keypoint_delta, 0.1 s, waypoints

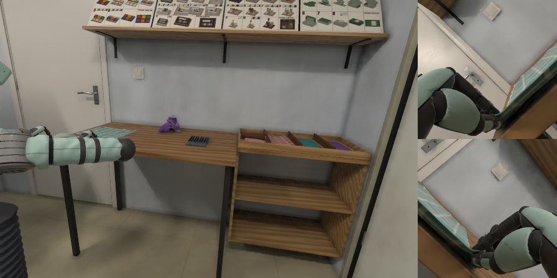R -572 333 1013, 11 69 72, 10 -72 68, 0, tips 13 33 105, 19 42 105, 4 40 105. L -827 333 1052, 10 69 71, -10 72 -68, 0, tips 10 -32 105, 14 -42 105, 3 -41 106. Base. Camera 1158, 2 27 96, 100 -6 0

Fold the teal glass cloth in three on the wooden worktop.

R503468521497522473499519483t501514495i498492497m500495498 L503468519497519477498522480t504483494i502512495m501504498 B500500500
